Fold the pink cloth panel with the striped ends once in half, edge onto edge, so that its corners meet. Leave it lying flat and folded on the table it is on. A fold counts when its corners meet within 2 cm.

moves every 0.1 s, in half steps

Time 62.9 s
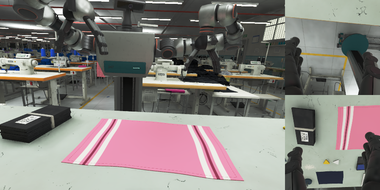C515 R450495383500600500600500498126t500425645i523574647m500574647r477574647e381452432 L570512438500600500400500502126t500576645i523426647m500426647r477426647e629474493

hold
Li500498499r500498499
Li500490495r500490495
Li500486493r500486493
Li500480489r500480489
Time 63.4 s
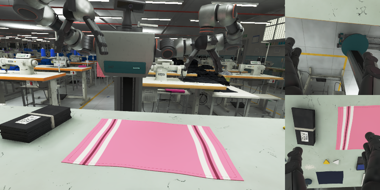C515 R450495383500600500600500498126t500425645i523574647m500574647r477574647e381452432 L570512438500600500400500502126t500576645i523416642m500426647r477416642e629474493

Li500485491r500485491
Li500487491r500487491
Li500491492r500491492
hold
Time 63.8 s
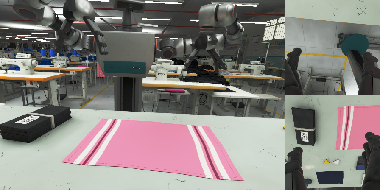C515 R450495383500600500600500498126t500425645i523574647m500574647r477574647e381452432 L570512438500600500400500502126t500576645i523400631m500426647r477400631e629474493

Li500496497r500496497
Ri500503499r500503499
Ri500511495r500511495
Ri500517491r500517491
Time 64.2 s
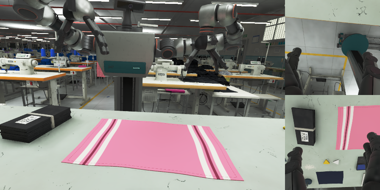C515 R450495383500600500600500498126t500425645i523580644m500574647r477580644e381452432 L570512438500600500400500502126t500576645i523397629m500426647r477397629e629474493

Ri500521487r500521487
Ri500517489r500517489
Ri500512492r500512492
Ri500508494r500508494
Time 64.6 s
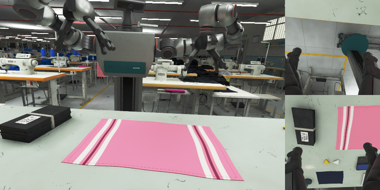C515 R450495383500600500600500498126t500424645i523599633m500574647r477599633e381452432 L570512438500600500400500502126t500576645i523397629m500426647r477397629e629474493

hold
Rt500501500 Lm500501500
R502502499500496500500t500506500m500494500 L499500492500496500500t500494500m500506500
R503506497500488500500t500512500m500489500 L498502479500488500500t500488500m500512500
R506510493500478500500t500511500m500489500 L497502462500478500500m500512500
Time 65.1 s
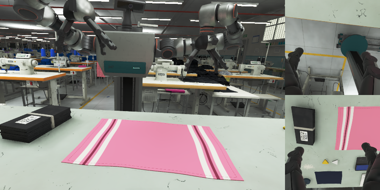C515 R450496383500600500600500502120t500430645i523603629m500568647r477603629e381452432 L570512436500600500400500498120t500570646i523397629m500432647r477397629e628473491

R510516492500470500500t500510499m500490499 L497502445500470500500t500490499m500511499
R513518490500466500500t500508499m500489499 L495504437500466500500t500492500m500511500
R513518490500464500500t500506500m500489500 L494504435500464500500t500493500m500511500
R511516491500464500500t500506500m500488500 L495502437498464501500t500494500m500512500e477466460
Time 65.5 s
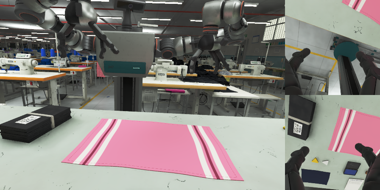C515 R453499381500600500596500527096t500441645i523603629m500554646r477603629e383456430 L569512423500600501404500473095t500560645i523397629m500446647r477397629e625466483

R511516491500466500500t500506500m500487500 L495502437497464499500t500494500m500512500
R511516491500466500500t500508500m500488500 L495502437497466499500t500493499m500512500
R511518491500464500500t500508500m500488500e512510493 L495504437500466500500t500492499m500512500e477488455
R513518490500464500500t500509500m500494500 L495504437500464500500t500491500m500505500e476494454
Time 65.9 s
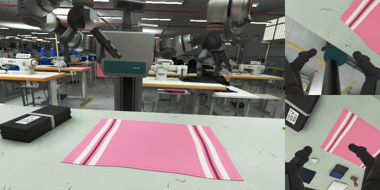C515 R455503379500600500586500551075t500447645i523603629m500540647r477603629e386459428 L568513409500600501414501449074t500552645i523397629m500460647r477397629e619461473

R513516490500466500500t500509500m500495500 L495504437498464501500t500491500m500505500
R511516491499466498500t500509500m500496500 L493502438497466499500t500490500m500504500
R511516491499464498500t500509500m500496500 L493502438499466498500t500491500
R511518491500464500500t500509500 L493504438500464500500t500491500
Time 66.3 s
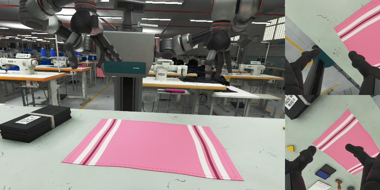C515 R458506377500600500569499572060t500457645i523603629m500535647r477603629e389462426 L566514395500600501431501428059t500543645i523397629m500466647r477397629e613458463

R511518491500466500500t500500499m500498500 L495504437498464501500t500498500m500505499
R511516491500466500500t500506499i500498501m500488498r500498501 L497504436497464499500t500491499i500502502m500517497r500502502
R511516491500464500500t500502500i500500499m500499500r500500499e513508495 L495504437497466499500t500496500i500500499m500499500r500500499e461486460
R511518491500464500500t500505500i500501499m500502500r500501499 L493504438499466498500t500492499i500501500m500506499r500501500e459488459
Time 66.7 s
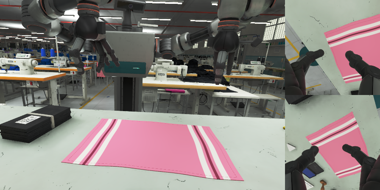C515 R460510375500600501547499588048t500462645i523601631m500528646r477601631e392465425 L565515381500600501453501412042t500536645i523399630m500475645r477399630e605457454

R511516491498466501500 L493502438500464500500t500499500i500498498m500492501r500498498
R511516491498466501500 L495504437498464501500
R513518490500464500500 L497502436497466499500i500496496m500494501r500496496
R511516491500470500500 L497502447499470498500i500496496r500496496
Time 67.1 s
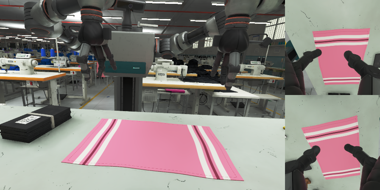C515 R463514373500600501522500598051t500464645i523603629m500533646r477603629e395468423 L564515367500600501478501402048t500534645i523400631m500469646r477400631e595457444

R506510493499478498500 L496502458500476500500
R503504497499486498500 L496502476498486501500
R502502499500494500500
L502500499
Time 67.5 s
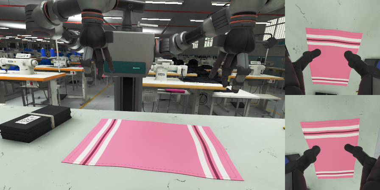C515 R464515372500600500510499599051t500465645i523603629m500533646r477603629e396470423 L563516362500600501490501401049t500534645i523400632m500468647r477400632e591458440

hold
hold
R499512498 L497510499
R497530499 L497528499
